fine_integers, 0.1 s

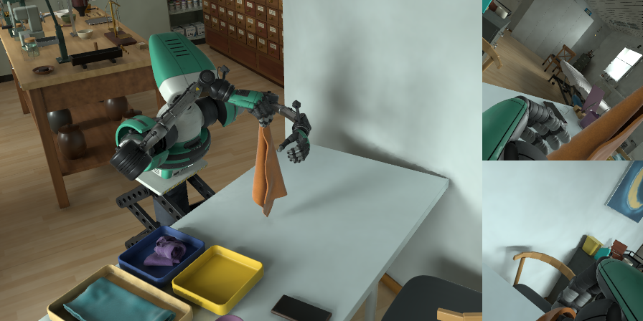R 504 -44 409, 30 30 -91, 89 25 37, 0, tips 15 45 122, 19 57 126, 4 56 125, -12 51 121, -28 52 110. L 472 117 219, -22 -96 -18, -97 24 -9, 34, tips 15 -23 124, 21 -71 125, 4 -72 125, -12 -72 122, -27 -74 109. Base. Camera 1377 -1274 1075, -55 69 -47, 80 60 -6
50383,-4428,40939,17709,24261,6556,0,1457,4532,12187,1941,5726,12556,373,5579,12496,-1247,5059,12145,-2787,5232,10961,47195,11735,21850,10990,-15143,10284,3356,1515,-2284,12430,2097,-7110,12506,439,-7171,12516,-1234,-7175,12167,-2745,-7363,10932,0,0,0

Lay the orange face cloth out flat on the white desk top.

50449,-4431,40937,17715,24263,6551,0,1809,6514,11187,1953,4066,11852,477,4934,12146,-1248,5125,12145,-2792,5225,10961,47135,9537,21752,11020,-14819,10470,3173,1415,-2284,12430,2097,-7210,12506,438,-7141,12488,-1236,-7140,12169,-2745,-7338,10932,14,3,-1
